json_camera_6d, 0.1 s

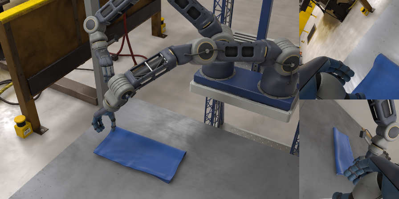R -166 -95 1506, 5 85 52, 35 48 -81, 35, tips 13 15 104, 17 63 106, 4 64 105, -11 64 102. L -163 110 1391, 13 89 43, 89 9 -45, 35, tips 12 -16 104, 18 -63 105, 4 -63 105, -10 -64 102. Camera 1779, -2 -80 -60
{"right": {"position": [-0.166, -0.095, 1.506], "rotation": [0.937, -0.224, 0.269, 0.346, 0.478, -0.808], "gripper": 0.035, "thumb": [0.013, 0.015, 0.104], "index": [0.017, 0.063, 0.106], "middle": [0.004, 0.064, 0.105], "ring": [-0.011, 0.064, 0.102]}, "left": {"position": [-0.163, 0.110, 1.391], "rotation": [0.444, -0.443, 0.778, 0.886, 0.092, -0.454], "gripper": 0.035, "thumb": [0.012, -0.016, 0.104], "index": [0.018, -0.063, 0.105], "middle": [0.004, -0.063, 0.105], "ring": [-0.010, -0.064, 0.102]}}

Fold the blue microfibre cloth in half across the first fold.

{"right": {"position": [-0.166, -0.095, 1.506], "rotation": [0.937, -0.224, 0.267, 0.345, 0.478, -0.808], "gripper": 0.036, "thumb": [0.013, 0.016, 0.104], "index": [0.017, 0.063, 0.106], "middle": [0.004, 0.063, 0.105], "ring": [-0.011, 0.063, 0.102]}, "left": {"position": [-0.162, 0.114, 1.393], "rotation": [0.442, -0.444, 0.780, 0.888, 0.094, -0.450], "gripper": 0.035, "thumb": [0.012, -0.016, 0.105], "index": [0.018, -0.063, 0.105], "middle": [0.004, -0.063, 0.105], "ring": [-0.010, -0.063, 0.102]}}
